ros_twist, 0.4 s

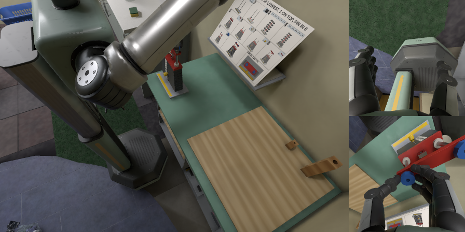R 425 89 1153, 6 1 -100, 43 90 3, 27, tips 0 -21 145, 23 17 146, 0 23 147, -23 17 146. L -22 365 471, -17 -12 -98, 96 -25 -13, 126, tips 0 76 145, 23 -74 147, 0 -74 147, -23 -74 147. Base. Camera 95 -561 1701, 23 45 -86, 91 -42 2

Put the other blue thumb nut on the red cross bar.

right_twist: {linear: {x: 0.000, y: 0.003, z: -0.002}, angular: {x: 0.00, y: -0.01, z: -1.27}}
right_gripper: {position: 0.026}
right_thumb: {thumb_x: 0.000, thumb_y: -0.008, thumb_z: -0.001}
right_index: {index_x: 0.000, index_y: -0.001, index_z: 0.000}
right_middle: {middle_x: 0.000, middle_y: 0.020, middle_z: 0.004}
right_ring: {ring_x: 0.000, ring_y: -0.003, ring_z: 0.000}
left_twist: {linear: {x: 0.000, y: 0.000, z: 0.000}, angular: {x: 0.00, y: 0.00, z: 0.00}}
left_gripper: {position: 0.126}
left_thumb: {thumb_x: 0.000, thumb_y: 0.000, thumb_z: 0.000}
left_index: {index_x: 0.000, index_y: 0.000, index_z: 0.000}
left_middle: {middle_x: 0.000, middle_y: 0.000, middle_z: 0.000}
left_ring: {ring_x: 0.000, ring_y: 0.000, ring_z: 0.000}
cmd_vel: {linear: {x: 0.000, y: 0.000}, angular: {z: 0.000}}
